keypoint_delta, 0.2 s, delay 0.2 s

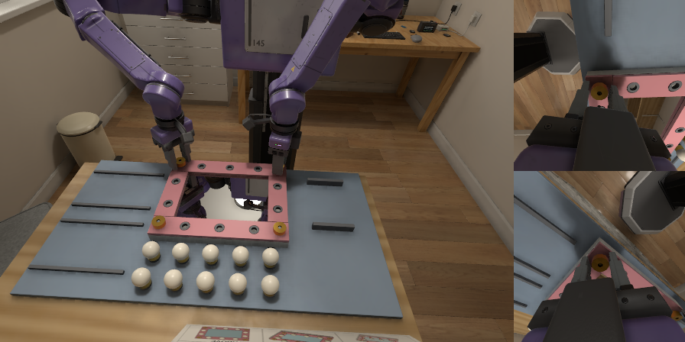R -203 516 565, 0 100 0, 66 0 75, 36. L 75 514 553, 0 100 0, -28 0 -96, 36. Base. Camera 1398, 2 70 72, 100 -3 0

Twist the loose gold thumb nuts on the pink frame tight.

R500500500510500512489500488 L501500500504500516495500485 B500500500
